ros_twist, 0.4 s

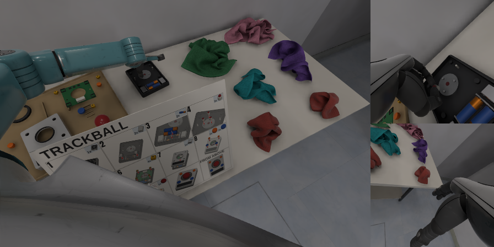R 392 -410 189, 0 0 -100, 100 0 0, 96, tips 15 -12 123, 21 106 124, 4 106 125. L 574 392 42, 5 5 -100, -70 -71 -7, 1, tips 18 -34 107, 19 -55 109, 7 -45 63. Base. Head 20 60. Camera 123 23 568, 47 17 -87, 34 -94 0

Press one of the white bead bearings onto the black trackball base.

right_twist: {linear: {x: 0.000, y: 0.000, z: 0.000}, angular: {x: 0.00, y: 0.00, z: 0.00}}
right_gripper: {position: 0.096}
right_thumb: {thumb_x: 0.000, thumb_y: 0.000, thumb_z: 0.000}
right_index: {index_x: 0.000, index_y: 0.000, index_z: 0.000}
right_middle: {middle_x: 0.000, middle_y: 0.000, middle_z: 0.000}
left_twist: {linear: {x: 0.004, y: -0.002, z: -0.009}, angular: {x: 0.00, y: 0.00, z: -0.02}}
left_gripper: {position: 0.000}
left_thumb: {thumb_x: 0.000, thumb_y: 0.000, thumb_z: 0.000}
left_index: {index_x: 0.000, index_y: 0.000, index_z: 0.000}
left_middle: {middle_x: 0.000, middle_y: 0.000, middle_z: 0.000}
cmd_vel: {linear: {x: 0.000, y: 0.000}, angular: {z: 0.000}}
head: {pan: 0.00, tilt: 0.00}
